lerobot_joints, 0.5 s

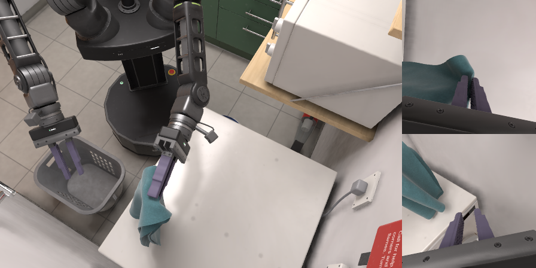R joints 8 17 3 108 124 -6 33, 680 -251 1026, 76 8 -64, 11 -99 0, 24. L joints -25 51 -23 72 127 31 124, 828 -40 1137, 82 -56 -10, -1 -20 98, 9. Torso joints 549. Camera 1028 4 1810, -42 13 -90, 27 96 1
{"right_j1.pos": 7.6, "right_j2.pos": 17.2, "right_j3.pos": 3.2, "right_j4.pos": 108.4, "right_j5.pos": 123.6, "right_j6.pos": -6.2, "right_j7.pos": 33.2, "right_grip.pos": 22, "left_j1.pos": -25.1, "left_j2.pos": 51.0, "left_j3.pos": -22.9, "left_j4.pos": 72.1, "left_j5.pos": 127.3, "left_j6.pos": 31.0, "left_j7.pos": 123.6, "left_grip.pos": 8, "t1.pos": 549.0}

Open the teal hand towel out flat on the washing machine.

{"right_j1.pos": 7.6, "right_j2.pos": 17.2, "right_j3.pos": 3.2, "right_j4.pos": 108.4, "right_j5.pos": 123.6, "right_j6.pos": -6.2, "right_j7.pos": 33.2, "right_grip.pos": 22, "left_j1.pos": -25.1, "left_j2.pos": 51.4, "left_j3.pos": -22.4, "left_j4.pos": 72.2, "left_j5.pos": 129.0, "left_j6.pos": 31.3, "left_j7.pos": 123.2, "left_grip.pos": 4, "t1.pos": 549.0}
